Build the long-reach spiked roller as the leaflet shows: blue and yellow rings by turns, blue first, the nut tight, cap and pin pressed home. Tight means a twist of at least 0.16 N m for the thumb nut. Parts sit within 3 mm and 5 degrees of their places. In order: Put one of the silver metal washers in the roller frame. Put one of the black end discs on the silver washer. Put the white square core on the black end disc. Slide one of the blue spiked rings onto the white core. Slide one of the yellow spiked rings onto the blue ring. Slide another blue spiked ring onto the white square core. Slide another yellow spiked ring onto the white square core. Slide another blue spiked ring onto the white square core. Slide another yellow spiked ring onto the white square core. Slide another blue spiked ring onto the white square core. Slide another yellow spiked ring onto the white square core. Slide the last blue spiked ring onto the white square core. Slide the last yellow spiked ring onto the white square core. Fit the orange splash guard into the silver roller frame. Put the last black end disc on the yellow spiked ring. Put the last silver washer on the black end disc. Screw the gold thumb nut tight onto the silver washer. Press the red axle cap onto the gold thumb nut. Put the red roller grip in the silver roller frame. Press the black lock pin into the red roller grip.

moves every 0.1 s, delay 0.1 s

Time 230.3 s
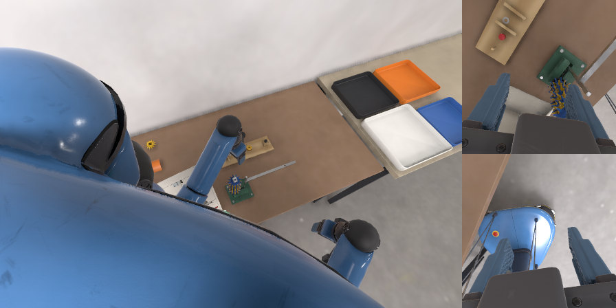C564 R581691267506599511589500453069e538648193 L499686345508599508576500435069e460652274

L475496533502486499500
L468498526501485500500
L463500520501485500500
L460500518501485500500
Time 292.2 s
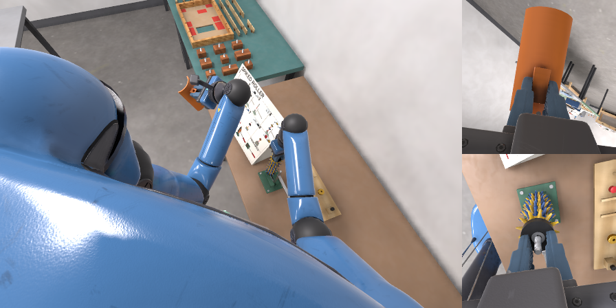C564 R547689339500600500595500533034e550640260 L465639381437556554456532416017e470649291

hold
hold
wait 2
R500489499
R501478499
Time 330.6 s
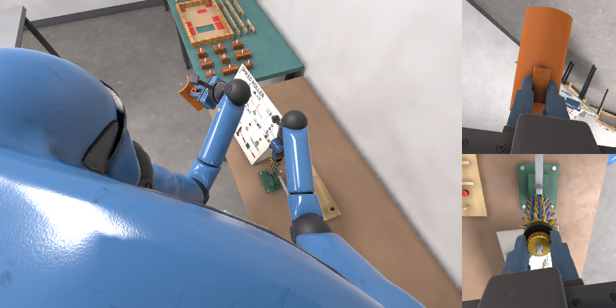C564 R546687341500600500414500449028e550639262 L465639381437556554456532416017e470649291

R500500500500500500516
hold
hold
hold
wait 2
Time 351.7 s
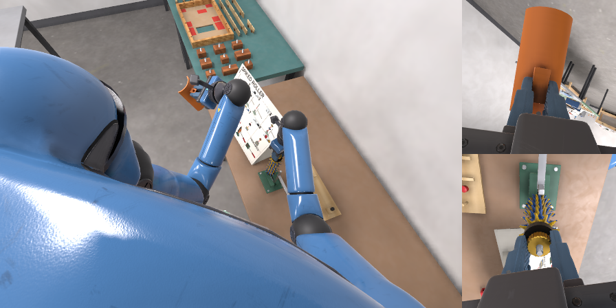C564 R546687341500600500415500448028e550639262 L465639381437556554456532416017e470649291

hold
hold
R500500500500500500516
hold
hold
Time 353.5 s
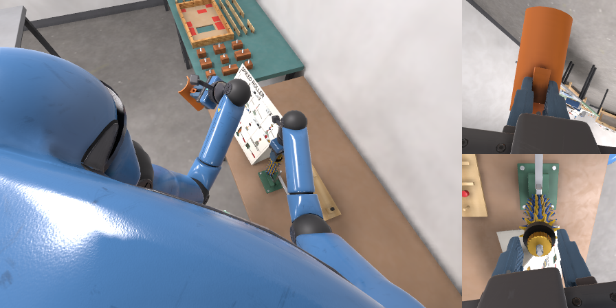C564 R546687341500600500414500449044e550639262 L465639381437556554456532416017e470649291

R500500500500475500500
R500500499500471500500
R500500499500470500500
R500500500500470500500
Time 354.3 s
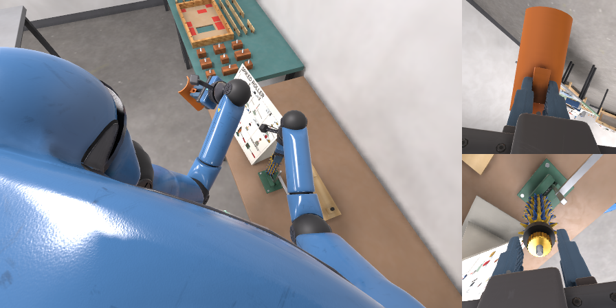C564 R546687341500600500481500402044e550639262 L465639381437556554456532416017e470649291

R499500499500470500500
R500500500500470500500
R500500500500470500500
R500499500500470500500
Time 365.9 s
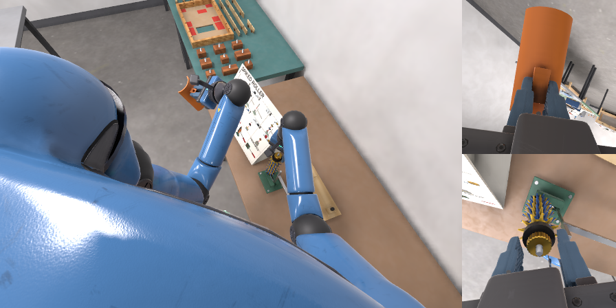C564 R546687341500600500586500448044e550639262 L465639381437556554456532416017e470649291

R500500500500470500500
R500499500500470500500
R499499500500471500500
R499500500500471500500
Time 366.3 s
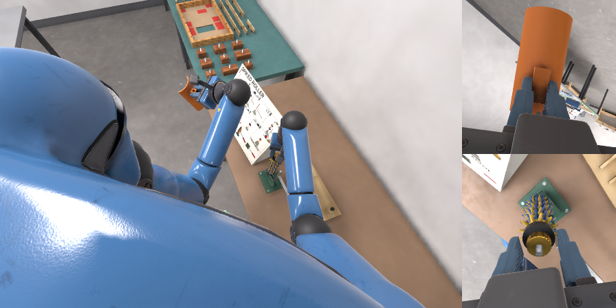C564 R546687341500600500600500492044e549639262 L465639381437556554456532416017e470649291

R500500500500470500500
R500500500500470500500
R500499499500470500500
R500499499500473500500
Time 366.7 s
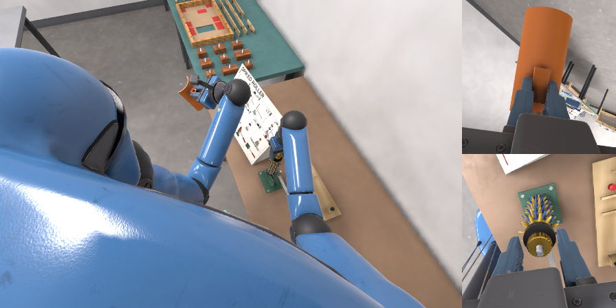C564 R546687341500600500593500538044e549639262 L465639381437556554456532416017e470649291

R500500500500484500500
hold
hold
hold
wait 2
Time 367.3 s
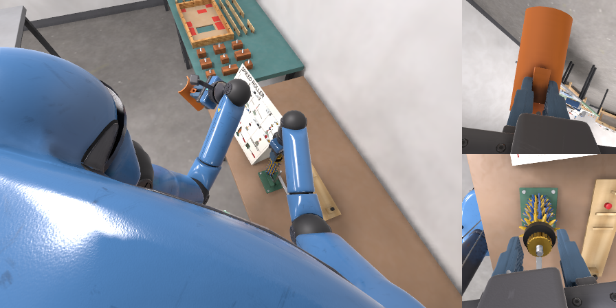C564 R546687341500600500586500550044e549639262 L465639381437556554456532416017e470649291

hold
R501500499500500500496
hold
R500499500
R500499500500500500496
hold
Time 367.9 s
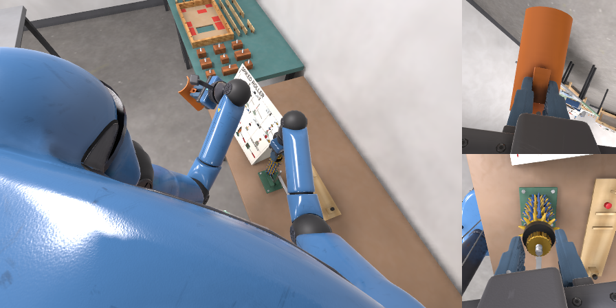C564 R547687341500600500586500550036e550639262 L465639381437556554456532416017e470649291

R500500500500500499496
hold
R500500500500500500496
hold
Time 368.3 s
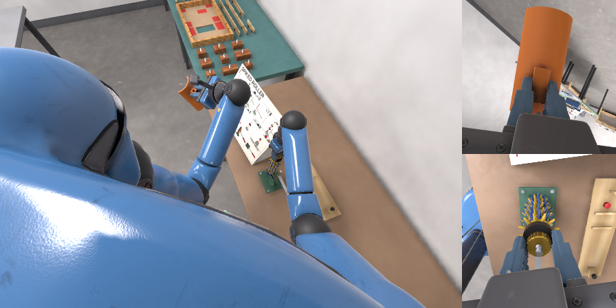C564 R547687341500600500586500550028e549639262 L465639381437556554456532416017e470649291

R500500500500500500496
hold
hold
hold
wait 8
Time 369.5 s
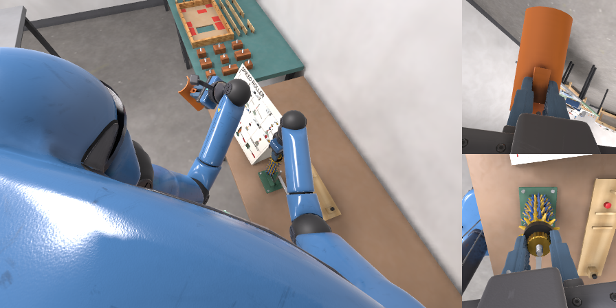C564 R546687341501600500586500550028e549639262 L465639381437556554456532416017e470649291

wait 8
R500500500500504500500
R500500500500518500500
R500500500500532500500
R500500500500538500500
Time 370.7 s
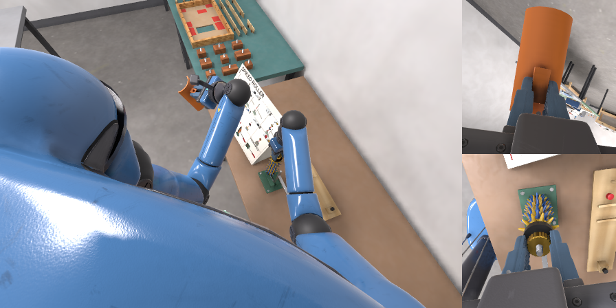C564 R546687341500600500597500526028e549639262 L465639381437556554456532416017e470649291

R500500500501539500500
R501500500501539500500
R501500500500538500500
R500500500500538500500
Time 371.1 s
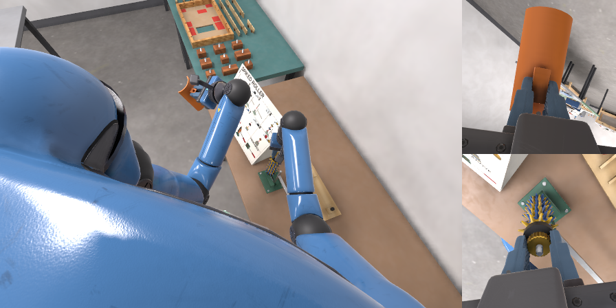C564 R547688341500600500594500467028e550639262 L465639381437556554456532416017e470649291

R500500500500539500500
R500500500500539500500
R500500500500539500500
R500500500500539500500
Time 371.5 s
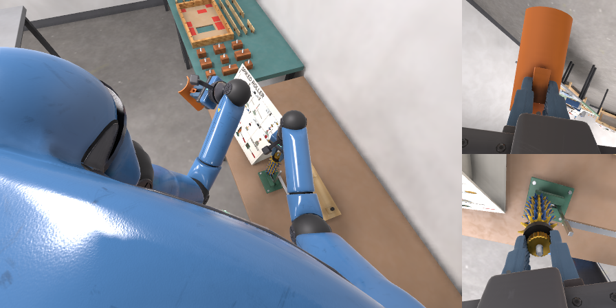C564 R546688341500600500559500419028e549639262 L465639381437556554456532416017e470649291

R500499500500538500500
R500499500500538500500
R500500500500539500500
R500499500500539500500
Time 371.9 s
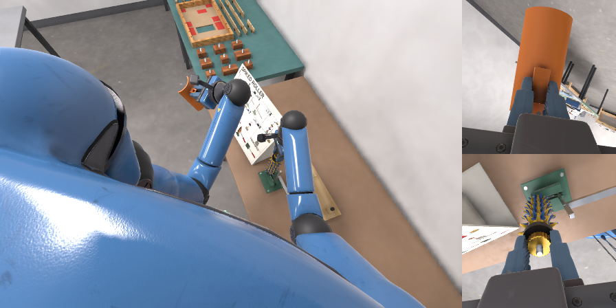C564 R546688341500600500504500400028e549639262 L465639381437556554456532416017e470649291

R500499500500539500500
R500500500500538500500
R500500500500538500500
R500499500500539500500
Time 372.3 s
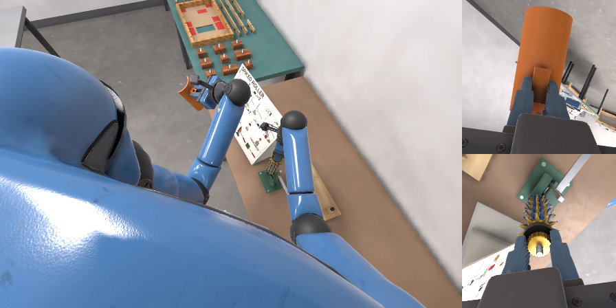C564 R546688341500600500447500415028e550639262 L465639381437556554456532416017e470649291

R500499500500539500500
R500499500500535500500
R500499500500520500500
hold
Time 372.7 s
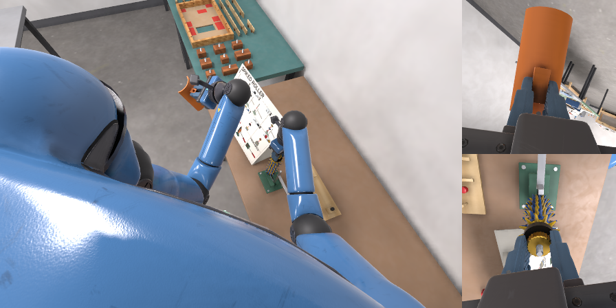C564 R546688341500600500414500449028e550639262 L465639381437556554456532416017e470649291

R500499500500501500500
hold
hold
R500499500500500500516
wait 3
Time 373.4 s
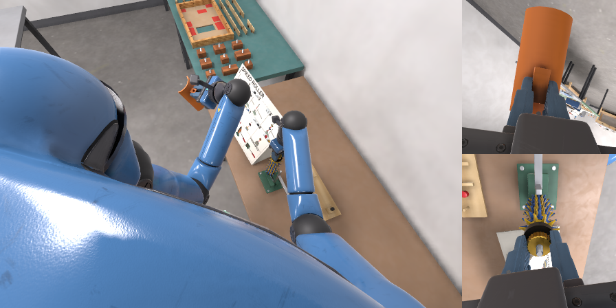C564 R546688341500600500413500450033e550639262 L465639381437556554456532416017e470649291

hold
hold
hold
R500500499
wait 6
R500500500500500500496
hold
hold
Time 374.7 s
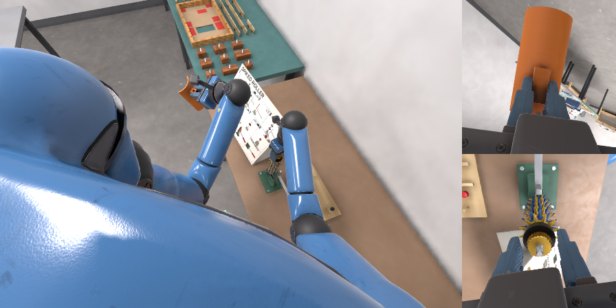C564 R546688341500600500413500450044e550639262 L465639381437556554456532416017e470649291

hold
R500500500500500500496
hold
R500499499500500500496
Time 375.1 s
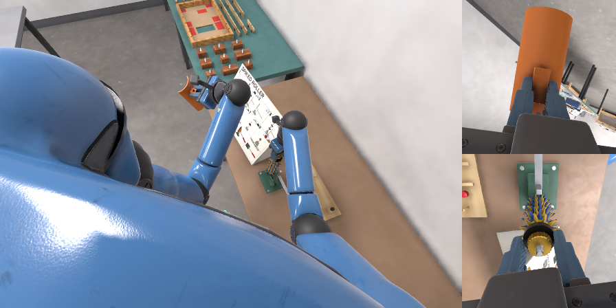C564 R546688341500600500413500450036e550639262 L465639381437556554456532416017e470649291

hold
R500500500500500500496
R500500500
R500500500501500500496
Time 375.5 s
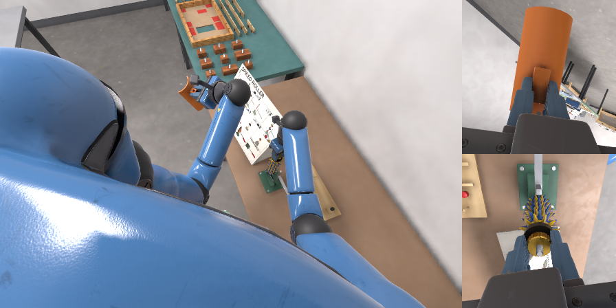C564 R546688341500600500413499450028e550639262 L465639381437556554456532416017e470649291

hold
R500500500500500500496
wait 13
R500500500500500500516
hold
hold
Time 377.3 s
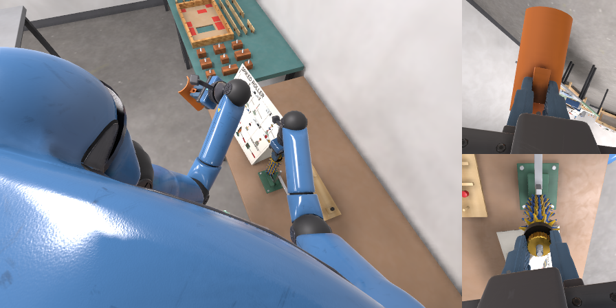C564 R546688341500600500413500450028e550639262 L465639381437556554456532416017e470649291

hold
hold
hold
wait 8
R500499500500497500500
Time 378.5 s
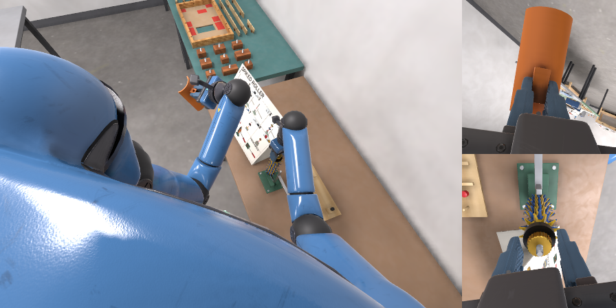C564 R546688341500600500413500450044e550639262 L465639381437556554456532416017e470649291

R500499500500486500500
R500500499500475500500
R500500499500470500500
R500500500500470500500
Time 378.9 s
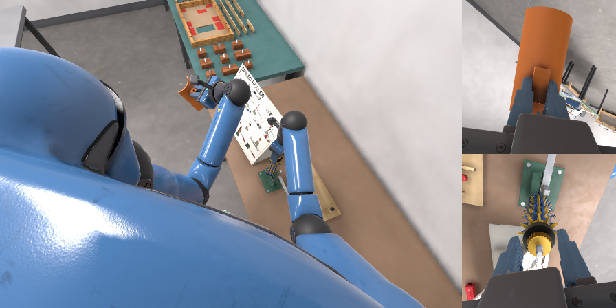C564 R546688341500600500434500425044e550639262 L465639381437556554456532416017e470649291

R500500500500470500500
R500500500500470500500
R500499500500470500500
R500499500500470500500
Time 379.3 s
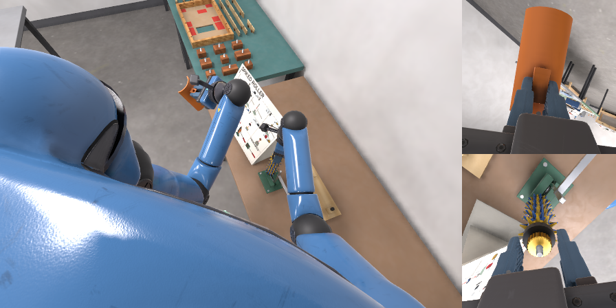C564 R546688341500600500475500403044e550639262 L465639381437556554456532416017e470649291

R500500499500470500500
R500500499500470500500
R500500500500471500500
R500499500500470500500
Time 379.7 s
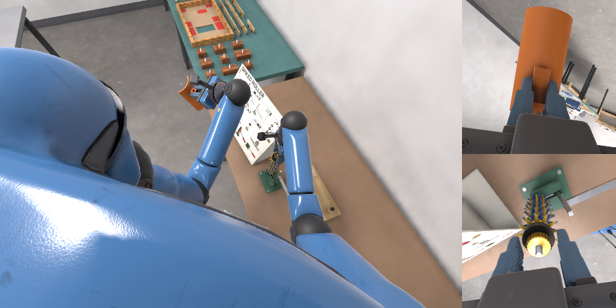C564 R546688341500600500521500402044e550639262 L465639381437556554456532416017e470649291

R500499500500470500500
R500500499500470500500
R500500499500470500500
R500500500500470500500
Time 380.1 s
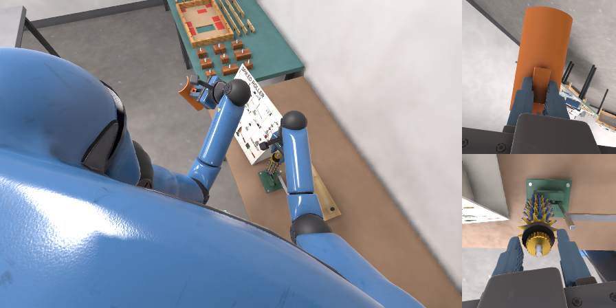C564 R546688341500600500563500422044e550639262 L465639381437556554456532416017e470649291

R499500500500471500500
R499499500500471500500
R500499500500470500500
R501500500500470500500
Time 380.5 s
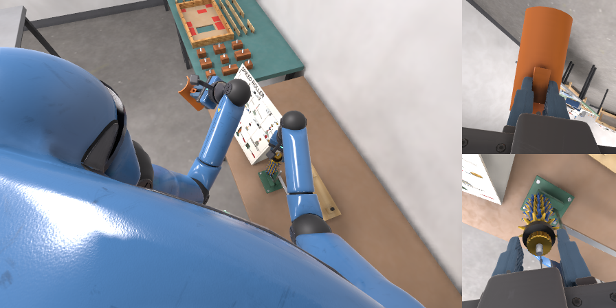C564 R546688341500600500591500458044e549639262 L465639381437556554456532416017e470649291

R501500500500470500500
R500500500500470500500
R500499500500470500500
R500499500500470500500
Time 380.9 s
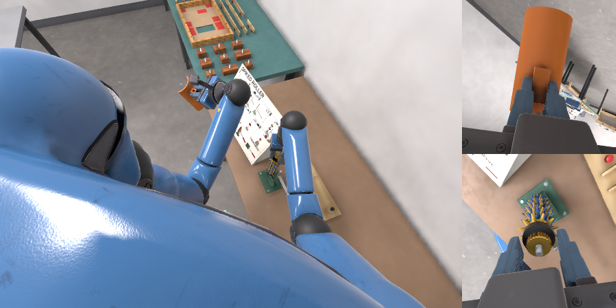C564 R546688341500600500600500504044e549639262 L465639381437556554456532416017e470649291

R500500500500470500500
R500500499500470500500
R500500499500473500500
R500500499500485500500
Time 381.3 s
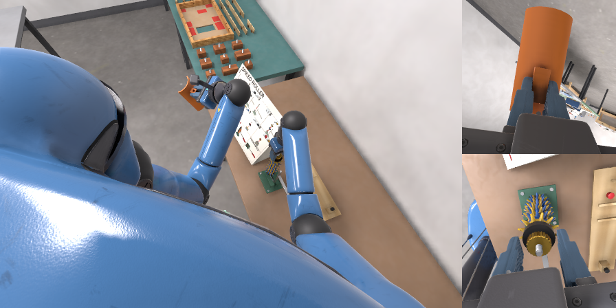C564 R547688341500600500588500547044e550639262 L465639381437556554456532416017e470649291

R500499500500496500500
hold
R500500500500500500500
hold
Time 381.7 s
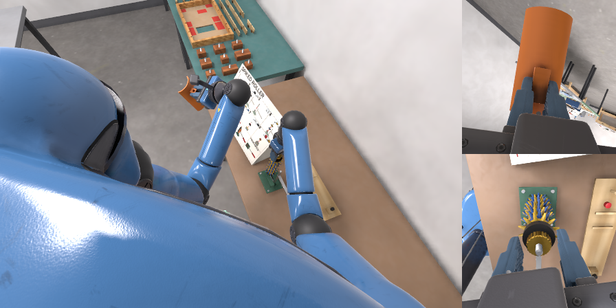C564 R547688341500600500586500550044e549639262 L465639381437556554456532416017e470649291

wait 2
R499499499500500500496
hold
R500500500
hold
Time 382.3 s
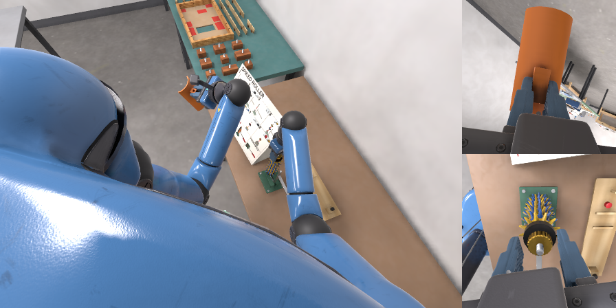C564 R546688341500600500586500550040e549639262 L465639381437556554456532416017e470649291

R500500500500500500496
R500499500
R500499500500500500496
hold
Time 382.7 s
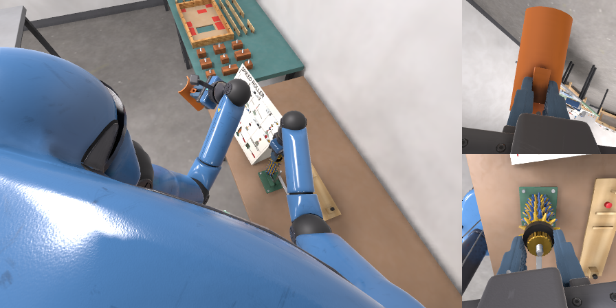C564 R546688341500600500586500550032e549639262 L465639381437556554456532416017e470649291

R500500500500500500496
hold
R500500500500500500496
hold
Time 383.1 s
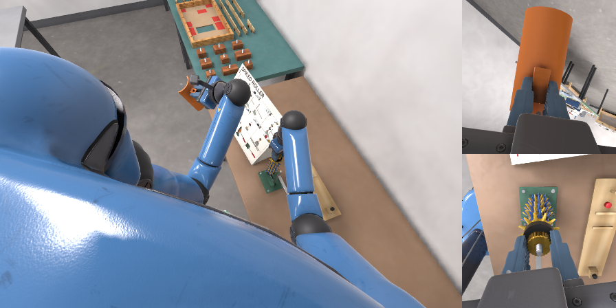C564 R546688341500600500586500550028e549639262 L465639381437556554456532416017e470649291

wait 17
R500500500500502500500
R500500500500507500500
R500500500500512500500
R500500500500515500500
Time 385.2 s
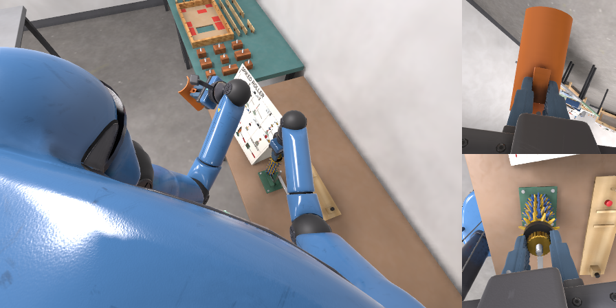C564 R546688341500600499590500544028e549639262 L465639381437556554456532416017e470649291

R500500500500515500500
R500500500500515500500
R500500500500515500500
R500500500500515500500
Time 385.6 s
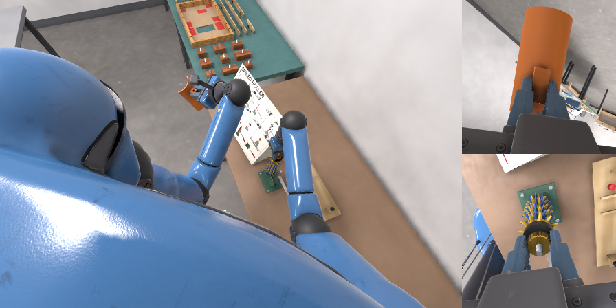C564 R546688341500600499598500522028e549639262 L465639381437556554456532416017e470649291

R500500500500515500500
R500500500500515500500
R500500500500515500500
R500500500500515500500
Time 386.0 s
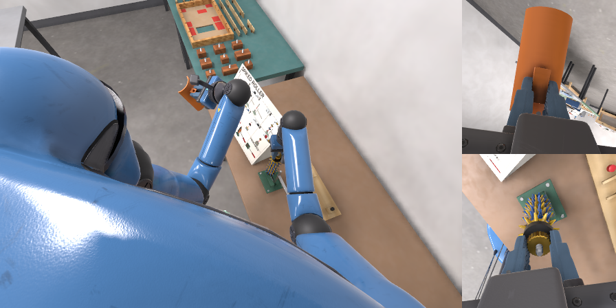C564 R546688341500600499600500498028e549639262 L465639381437556554456532416017e470649291

R500500500500515500500
R500500500500515500500
R500500500500515500500
R500500500500515500500
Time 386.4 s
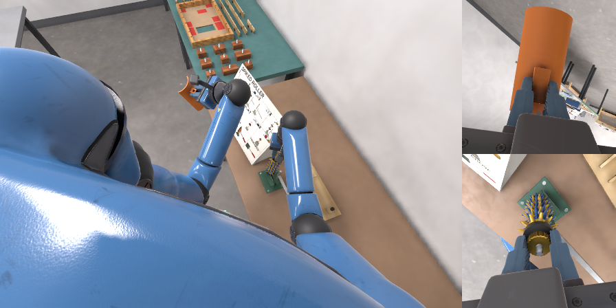C564 R546688341500600499597500475028e549639262 L465639381437556554456532416017e470649291

R500500500500515500500
R500500500500515500500
R500500500501513500500
R500500500501507500500
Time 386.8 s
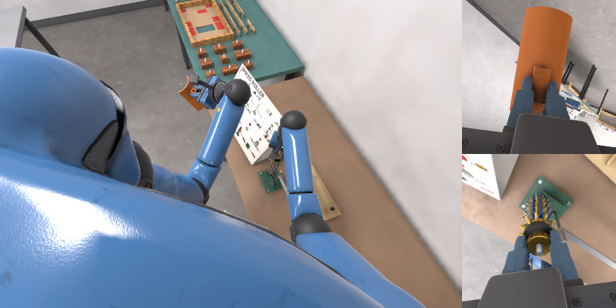C564 R546688341500600499589500454028e549639262 L465639381437556554456532416017e470649291

R500500500500502500500
hold
hold
R500500500500504500500
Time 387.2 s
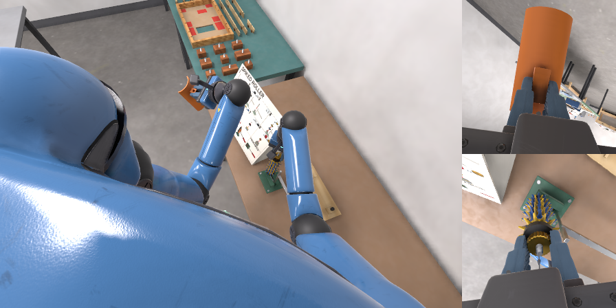C564 R546688341500600500587500450028e549639262 L465639381437556554456532416017e470649291

R500500500500517500500
R500500500500530500500
R500500500500535500500
R500500500500536500500
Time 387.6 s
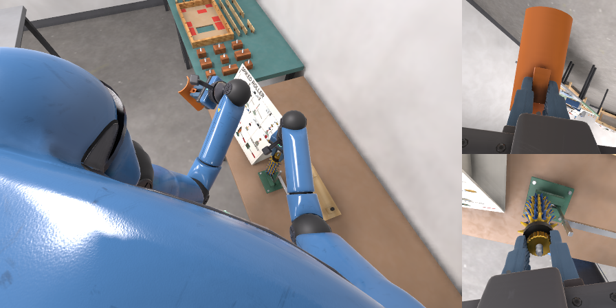C564 R546688341500600500561500421028e549639262 L465639381437556554456532416017e470649291

R500500500500536500500
R500500500500536500500
R500500500500536500500
R500500500500536500500
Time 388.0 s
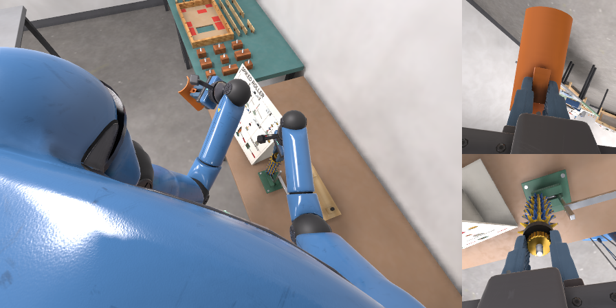C564 R546688341500600499510499401028e549639262 L465639381437556554456532416017e470649291

R500500500500536500500
R500500500500536500500
R500500500500536500500
R500500500500536500500
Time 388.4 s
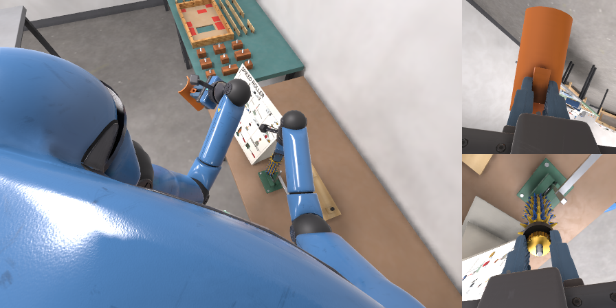C564 R546688341500600500456499410028e550639262 L465639381437556554456532416017e470649291

R500500500500536500500
R500500500500536500500
R500500500500533500500
R500500500500519500500
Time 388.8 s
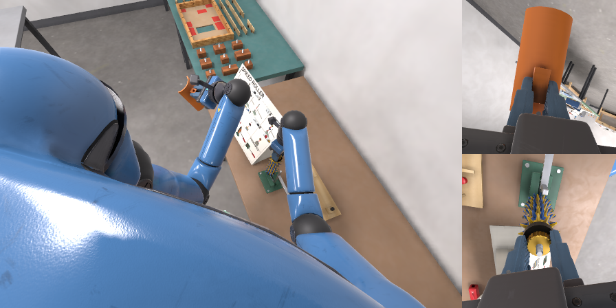C564 R546688341499600500416499445028e550639262 L465639381437556554456532416017e470649291

R500500500500506500500
hold
hold
R500500500500500500516
hold
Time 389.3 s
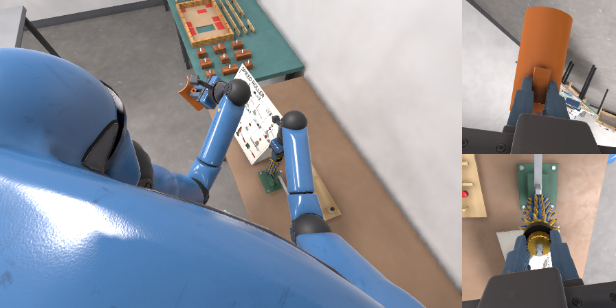C564 R546688341499600500413499450028e550639262 L465639381437556554456532416017e470649291

hold
hold
hold
hold
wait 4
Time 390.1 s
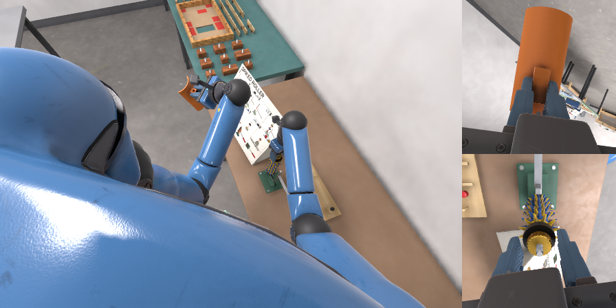C564 R546688341499600500413499450044e550639262 L465639381437556554456532416017e470649291

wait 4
R500499500500497500500
R500499499500486500500
R500500499500475500500
R500500500500471500500
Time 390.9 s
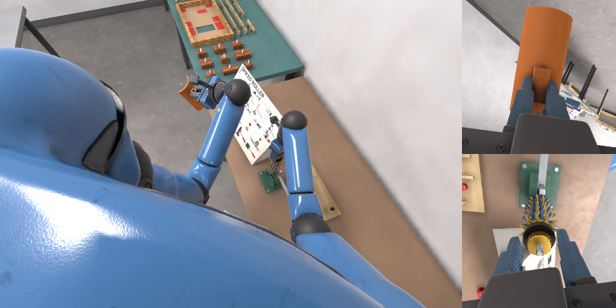C564 R546688341499600500425499433044e550639262 L465639381437556554456532416017e470649291

R500500500500470500500
R500500500500470500500
R500500499500470500500
R500499499500470500500
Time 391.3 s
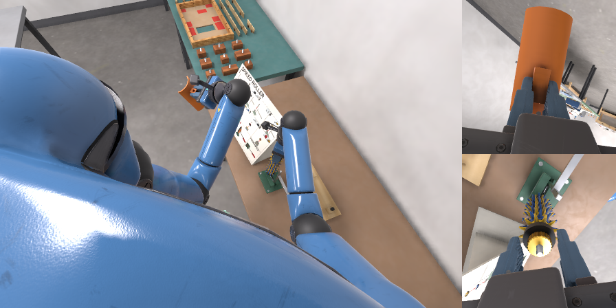C564 R546688341500600500463499407044e550639262 L465639381437556554456532416017e470649291

R500499499500470500500
R500500500500470500500
R500500500500470500500
R500499500500470500500
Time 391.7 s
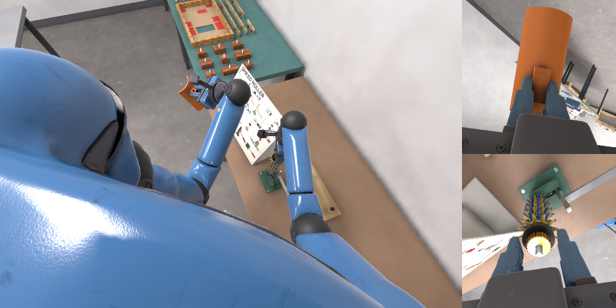C564 R546688341500600499509499400044e549639262 L465639381437556554456532416017e470649291

R500500500500470500500
R500500500500470500500
R500499500500470500500
R500499500500470500500
